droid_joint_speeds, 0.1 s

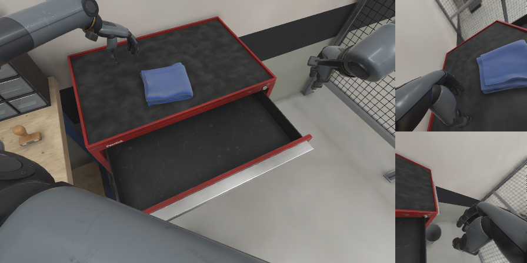R joints 69 66 -65 99 -126 58 -125, 635 -141 1092, 14 1 -99, 99 6 14, 25, tips 17 26 124, 25 68 125, 6 67 125, -14 68 121. L joints 33 81 -38 84 99 -49 -23, 610 473 1027, -1 1 -100, -90 44 1, 52, tips 17 -13 124, 27 -81 125, 6 -81 125, -16 -81 121. Torso joints 761. Camera 116 24 1502, 50 18 -84, 34 -94 0

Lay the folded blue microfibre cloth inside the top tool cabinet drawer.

[0.00, 0.00, 0.00, 0.00, 0.00, 0.00, 0.00, 0.74, 0.000, 0.000, 0.000, 0.000, 0.000, 0.000, 0.000, 0.000, 0.000, 0.000, 0.000, 0.000, -0.03, 0.10, -0.09, 0.22, -0.26, 0.20, 0.57, 0.44, 0.000, 0.023, 0.000, 0.006, -0.024, 0.000, 0.000, -0.024, 0.000, -0.006, -0.029, 0.000, 0.000]
